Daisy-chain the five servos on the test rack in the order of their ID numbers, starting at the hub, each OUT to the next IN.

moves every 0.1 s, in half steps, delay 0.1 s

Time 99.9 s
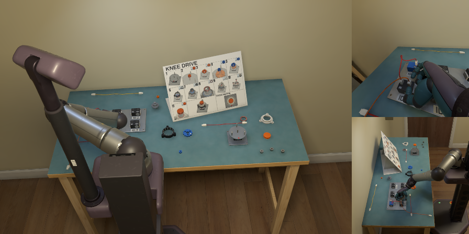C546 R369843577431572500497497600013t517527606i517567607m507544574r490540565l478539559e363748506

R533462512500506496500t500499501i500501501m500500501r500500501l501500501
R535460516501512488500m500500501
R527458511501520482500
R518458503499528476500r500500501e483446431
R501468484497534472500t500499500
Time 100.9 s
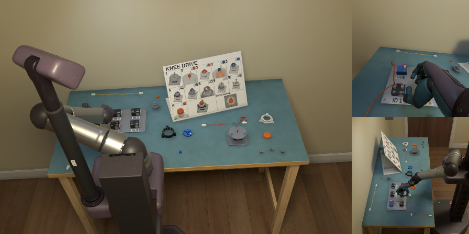C546 R374832576452587515524497597013t517527607i518566608m506544574r490540566l479539560e359731484

R473506447490538469500
R473508447488536469500
R473506449485536471500
R473506449483536471500
R471506448481538473500e521468519
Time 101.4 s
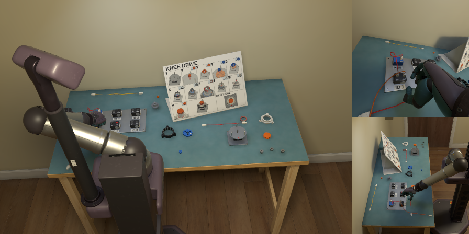C546 R369834565476596518548496588013t517527607i518566608m506544574r490540566l479539560e362721471

R470506450481538475500e515480527
R470506450479538475500
R472508451477536477500
R473508449475536477500
R473508449475536479500
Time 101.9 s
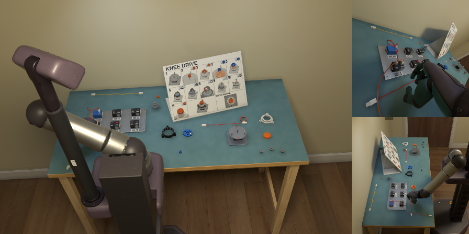C546 R364836554501600507571495570013t517527607i518566608m506544574r490540566l479539560e364718475

R473508449475536481500
R472508451473536483500
R474508451473538483500
R474508453473538485500
R474508451471538487500
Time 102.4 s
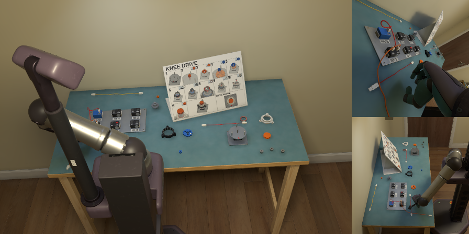C546 R359837544513599489585495553013t517527607i518566608m506544574r490540566l479539560e363723483

R474508453471536489500
R474508453469536488500
R474508453468536490500
R474508453468538492500
R474508451470538495500
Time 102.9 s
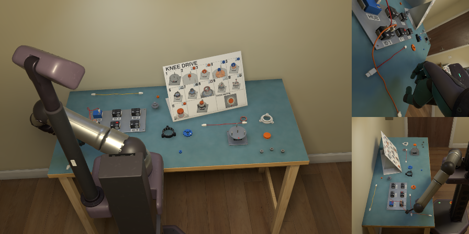C546 R352839532516591463596494527013t517527607i518566608m506544574r490540566l479539560e361732492

R476508451470538495500
R476508453468536496500
R476510453468536498500
R476512453468536500500
R476516455470536502500
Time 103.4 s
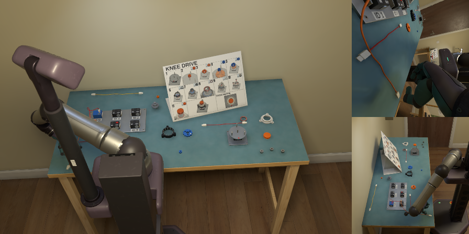C546 R346840521506580441600493502013t517527607i518566608m506544574r490540566l479539560e362741501

R478520457472534503500
R486524467476528503500
R493524480482522503500
R499518490488514503500
R500512496494508502500
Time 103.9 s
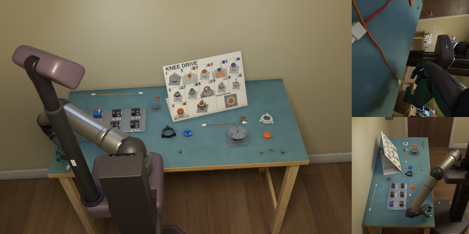C546 R341844513492568427598493482013t517527607i518566608m506544574r490540566l479539560e364749509

hold
R502502498
hold
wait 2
R504506500
R504514500
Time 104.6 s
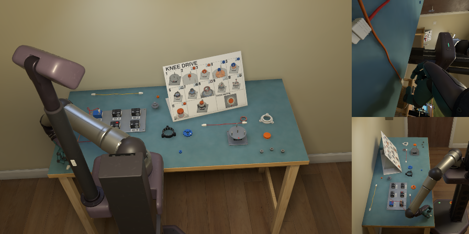C546 R341846513488565425597493477013t517527607i518566608m506544574r490540566l479539560e365751511

R504522500
R504524498
R504524498500498500500
R504522498
R502520498
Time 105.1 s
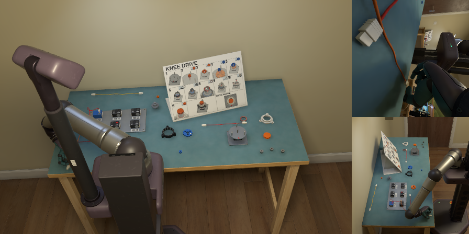C546 R341850513488565425597493478013t517527607i518566608m506544574r490540566l479539560e364754511

R502514498
R502508498
hold
hold
Rt502504501i500495500
R502502496500500500500
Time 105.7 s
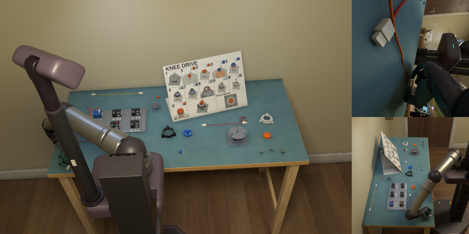C546 R341853513488565425597493478012t515528606i518566608m506544574r490540566l479539560e364757512

Ri500495500
Ri501495500
Rt502502500i501495500
Rt502502500i501494500
Rt502503500i501494499
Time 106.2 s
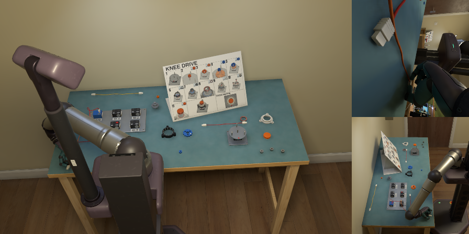C546 R341853513488565425597493478006t516531606i518561608m506544574r490540566l479539560e364757512

R502504498t501503500
Rt501504500i501494499
Rt501501499i500497498
Rt502506496i502492495m500500498r500500498l500500498
Rt502511494i502487492m500500497r500500497l500500497
Rt503512494i503487492m500500497l501500497
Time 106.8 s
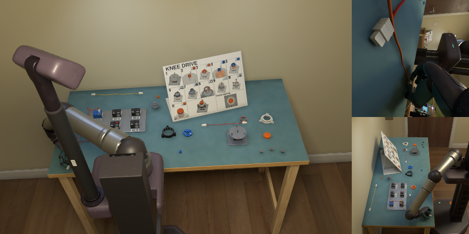C546 R341853513488565425597493478002t516534606i518558608m506544574r490540566l479539560e364757512

Ri500487493m500500497r500500497l501500497
Rt502513494m500500497r500500497
Rm500500497l500500498
Ri503486492m500500497r500500497l500500498
hold
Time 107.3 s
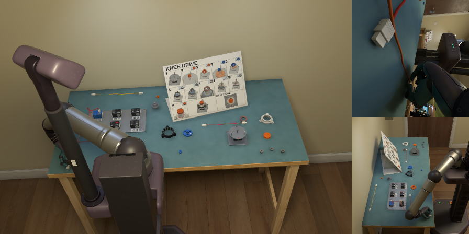C546 R341853513488565425597493478001t516535606i518557608m506544569r490540561l479539555e364757512

Rt502512493m500500497r500501497l500501498
R502500496
R502494496m500500497l500501498
R502488496
R504480498i503486491m500501498r500501499l500501499
R508470502502496500500t501508496i502489494l500501499
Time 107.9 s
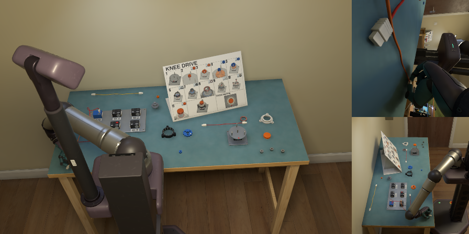C546 R341852513488565425597493478001t516534606i518557608m506544564r490541557l479540552e364756511

R513462511508490498500t500504498i501492496m500501499r499501499
R521456519514482499500r499501499l500501499
R531448530520474497500
R540448540524468499500r500502499
R548456550528466499500
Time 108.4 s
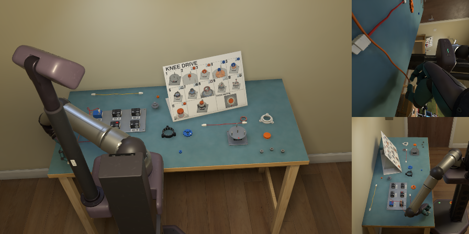C546 R345844517496571430599493488002t516534606i518557608m506545562r490542556l478542551e364748509

R553466555530464500500
R557478559530464502500t500506497i502491495
R559484561530464502500t500507496i502490493
R561490561530464504500t500509495i503489492
R561492561532464506500t500510494i503487491
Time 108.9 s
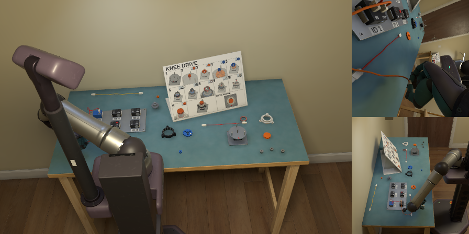C546 R357839530511584447599494512002t516534606i518557608m506545562r490543556l478542550e364735501

R561494561532462508500t501511494
R561494561530462509500t501512494i498488493
R561494561530462509500i502486491
R561494563529464511500
R559494561527464513500
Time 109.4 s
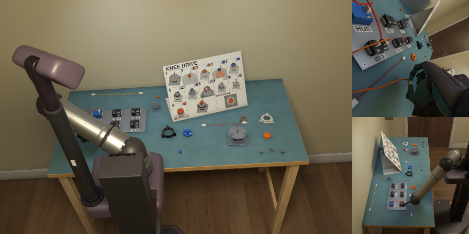C546 R370838544517594470593495537001t514535606i520556608m506545562r490543556l478542550e365726494

R561496563527464515500
R561496563527464515500
R561496563527464517500
R561494563525464519500
R563494563525464521500i503485489
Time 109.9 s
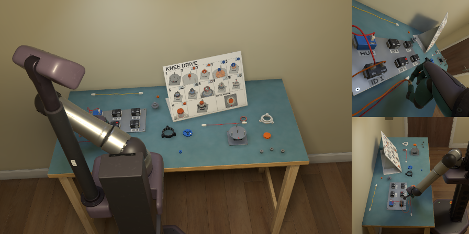C546 R382838558511599492581495559001t513534606i518557608m506545562r490543556l478542550e367719490

R563496563523464521500
R563496561523464521500
R561496563521464523500
R563494563519466525500i502487490
R563494563519466527500
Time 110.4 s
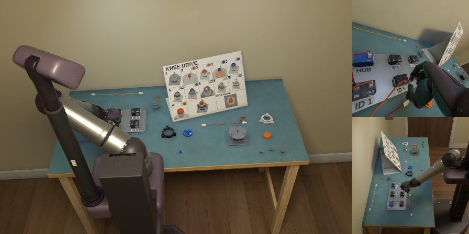C546 R393837571498600507565496576001t514534606i520556608m506545562r490543556l478542550e368718490

R563494563517466527500
R563496563517464527500i503486490
R563496565515464527500e529538596
R563496565515464529500e545538608
R563496565512464531500e564534617
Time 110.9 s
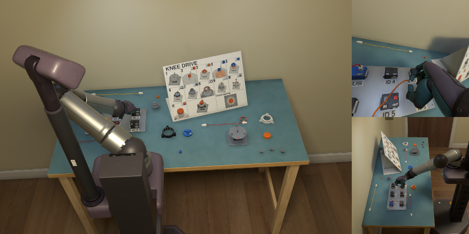C546 R404836585477596515544497590001t514534606i519556608m506545562r490543556l478542550e371724504

R563498565510464531500e582534622
R559502561508464530500e594536619
R553506555506464530500e601540611
R542512542504466530500e597546597
R531518528502466530500e590550583
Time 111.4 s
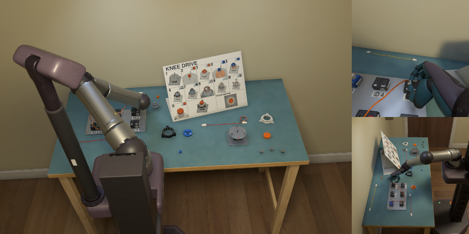C546 R415836598454588512520497598001t514534606i519556608m506545562r490543556l478542550e387731528

R519520515503472526500
R512518507501476522500t501511494
R506512502501484516500t501509495i502488491
Rt501506497i501492495
Rt502504498i501493496
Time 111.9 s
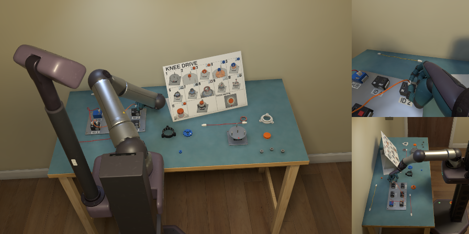C546 R419839602437578502500498600001t514534606i519556608m506545562r490543556l478542550e401739540

hold
hold
hold
R494500496500506504500
R488500495498510506500
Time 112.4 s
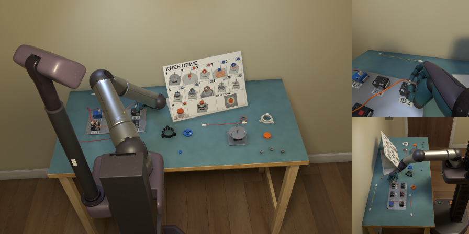C546 R419840602436577502500498600002t515534606i519557608m506545562r490543556l478542550e402740541

R480500495498514510500
R480500497498516510500
R482502497499514510500
R486504497500512508500
R492504498
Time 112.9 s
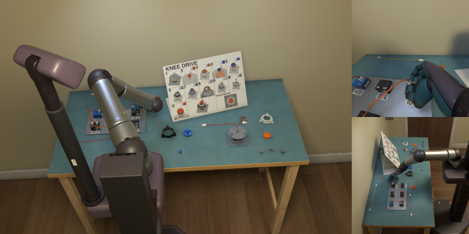C546 R415840602432573507509499600002t515534606i519557608m506545562r490543556l478542550e401738540

R496504498500504504500
R500504498
R500504498
R500504498
R500504498
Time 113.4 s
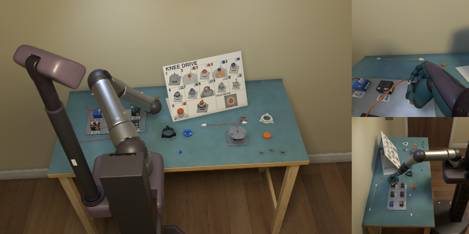C546 R413841602430571509512500599002t515534606i519557608m506545562r490543556l478542550e401739540

hold
hold
Rt501505497i501492495
Rt501507496i502491494
Rt501508496i502490493
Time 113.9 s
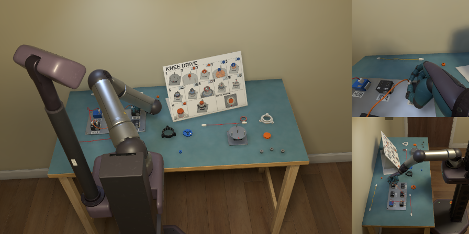C546 R413842602430571509512500599002t515534606i519557608m506545562r490543556l478542550e401739540

Rt500507496i501491494
Rt500504498i499494497
R502500498t501506497i500492495
R502502496500496500500t502507497i502490494
R502504498500488500500t501509495i502488492
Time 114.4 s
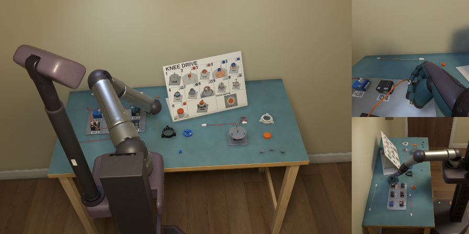C546 R413842602430571509512500599002t515534606i519557608m506545562r490543556l478542550e401739540

R500504498500476500500t502511494i503486491e511524513
R500504500500472500500t502513493i502486490
R500504498500486500500t502515492i500485490
R502506496500508500500t503517490i504482487
R500506496500526500500
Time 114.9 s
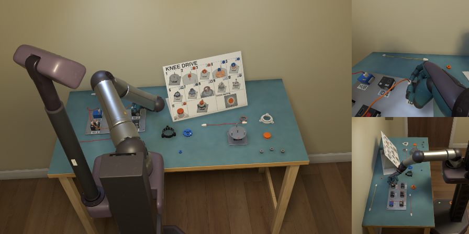C546 R413842601430571500499499600002t515534606i519557608m506545562r490543556l478542550e403742542

R500508494500528500500t502517490
R500508496500506500500
R500508498500480500500
R500508500500462500500e523532519
R500508498498464500500
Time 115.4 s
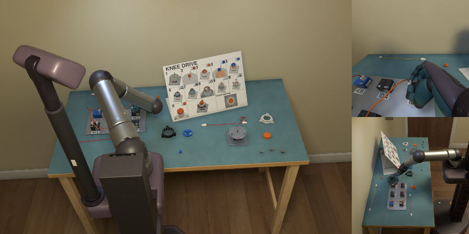C546 R413842602430571506507499600002t515534606i519557608m506545562r490543556l478542550e402741541

R500506496500488500500
R500506496500512500500
R500506494500518500500
hold
hold
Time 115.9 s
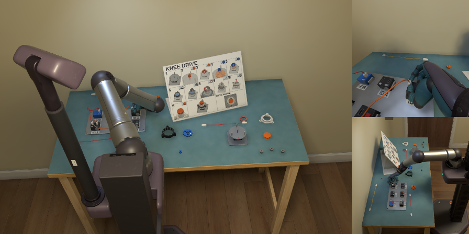C546 R413842601430571500499499600002t515534606i519557607m506545562r490543556l478542550e403743542

hold
R502508496500516500500
R502508494500526500500
R502508496498512500500
R502510496498488500500
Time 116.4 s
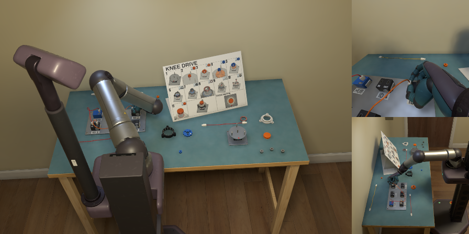C546 R413843602430571507509499600002t514534606i519557607m506545562r490543556l478542550e402741541

R504510498498466500500e523530519
R504512498500462500500e521536519
R502512496500484500500
R502512494500512500500t501517490i504481487
R500512494498534500500
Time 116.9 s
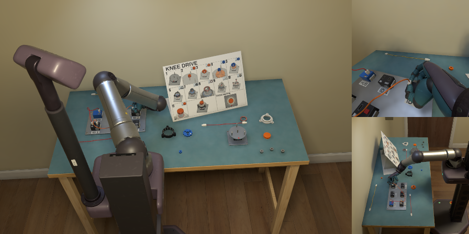C546 R413843602430571496493499600002t516534606i519557607m506545562r490543556l478542550e405744543

R500508494500538500500
R500508494500516500500
R500508496500490500500
R502510496498472500500
R502510496498472500500e517528515
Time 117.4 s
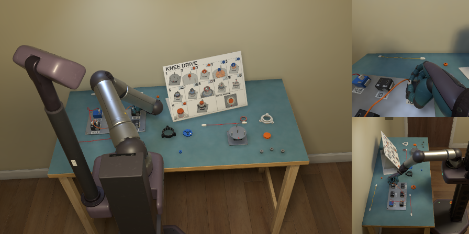C546 R413844602430571504505499600002t515534606i519557608m506545562r490543556l478542550e403742542

R502510496498488500500t500516491i504481486e504518506
R502510494500506500500
R500510494500512500500
hold
hold
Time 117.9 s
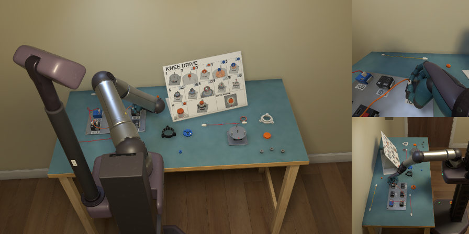C546 R413844602430571501501499600002t515534606i519557608m506545562r490543556l478542550e404744543

hold
R502504494
R502500494t499513493i503485490
R502498494t500504498i501494497
Rt500499500i500501500
Rt501496501i500503500
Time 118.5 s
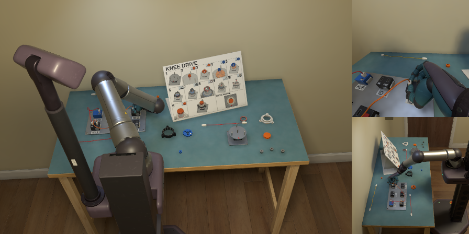C546 R413844601430572501501499600002t514535606i519557608m506545562r490543556l478542550e404743542

Rt500494501i499505500
Rt501494501i499507499m500499505r500498504l500498504
Rt502498500i499506500m500499506l500499503
Ri499503500m500501507r500498507l501498506
R500498500t501497499i499504500m500500506l501499502
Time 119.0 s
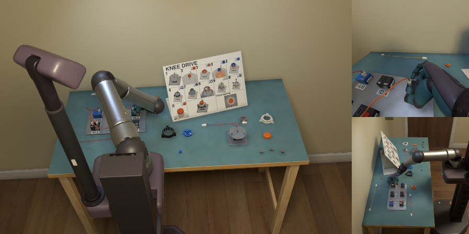C546 R413844601430571501501499600011t516528607i518565608m506544567r490541559l478541553e403743542

R500496500t501497500m500500505l501498503
R500494500m500499504r500500502l501499503
R502494498r500500502
Rr500500502
R502496498l500500501
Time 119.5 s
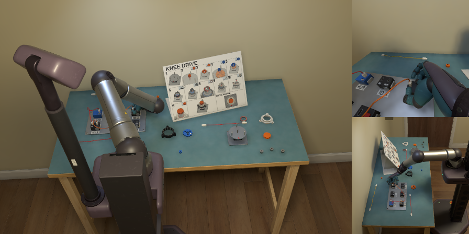C546 R413843601430571501501499600015t517526606i517569607m506544574r490541564l479539558e403742542

Rr500499501
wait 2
R508492498
R514486499
R526476499
R532470500
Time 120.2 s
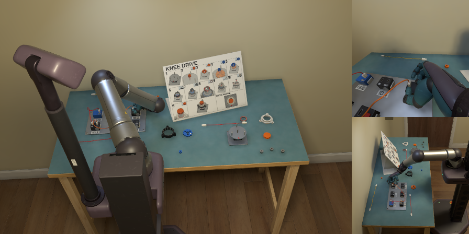C546 R414842601430571501501499600016t517526607i517569607m506544574r490540566l479538559e404741542

R538464502
R538460504
R534454506e508478496
R526450503
R516446503
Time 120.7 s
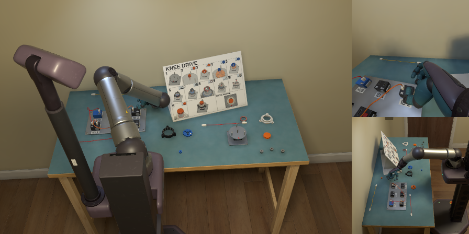C546 R422834602430571502501499600016t517526607i517569607m506544574r490540566l479538559e407737542

R508444500
R506450500
R504460498
R502474498
R502484498
